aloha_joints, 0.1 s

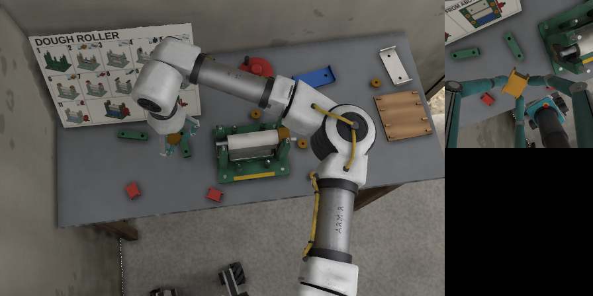R joints 91 35 -84 89 -92 96 27, 550 -99 198, 1 -1 -100, -90 -44 0, 32, tips 0 -25 200, 19 10 200, -16 12 200. Torso joints 371. Base. Camera 182 -110 1179, 30 -9 -95, -30 -95 0
[1.583, 0.616, -1.464, 1.553, -1.603, 1.673, 0.479, 0.18, 0.000, -0.025, 0.200, 0.019, 0.010, 0.200, -0.016, 0.012, 0.200, 0.371, 0.000, 0.000, 0.000]

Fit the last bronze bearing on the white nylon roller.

[1.631, 0.764, -1.431, 1.615, -1.561, 1.735, -0.154, 0.10, 0.000, -0.004, 0.194, 0.013, -0.005, 0.196, -0.011, -0.004, 0.196, 0.372, 0.000, 0.000, 0.000]
